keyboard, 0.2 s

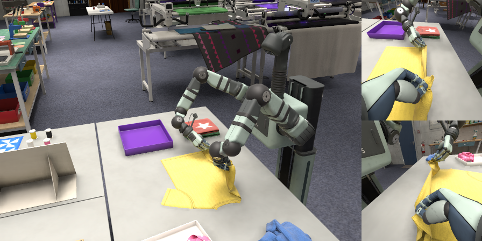R 125 833 1414, 75 62 24, 20 13 -97, 0, tips 14 42 101, 15 52 105, 4 51 105, -10 45 103. L 199 778 1147, 70 68 22, 59 -37 -72, 0, tips 12 -44 99, 18 -50 106, 3 -49 105, -11 -43 102. Base. Camera 893, -1 44 90, 100 3 0

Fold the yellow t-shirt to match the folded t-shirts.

R> d1 f1 w1 L> d2 r1 w1 l1
